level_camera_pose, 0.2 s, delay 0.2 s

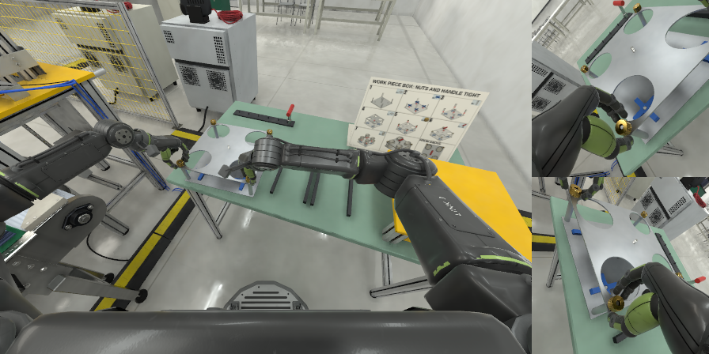R -56 484 378, 0 100 -1, -45 1 89, 28, tips 15 25 124, 24 69 125, 6 68 125, -10 40 66, -22 39 59. L -320 484 451, 0 100 0, -52 0 -86, 28, tips 15 -25 125, 23 -68 126, 6 -68 125, -10 -40 66, -22 -39 59. Base. Head 0 52. Camera 592, 0 79 62, 100 0 0
R486621344500600499455501589028t500500500i500500500m500500500r500500500l500500500 L420621363500600500448500414028t500500500i500500500m500500500r500500500l500500500 B500500500 E500500

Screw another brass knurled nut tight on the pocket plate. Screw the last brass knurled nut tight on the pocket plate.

R486621344499600499407500537028 L420621363500600500510500401028
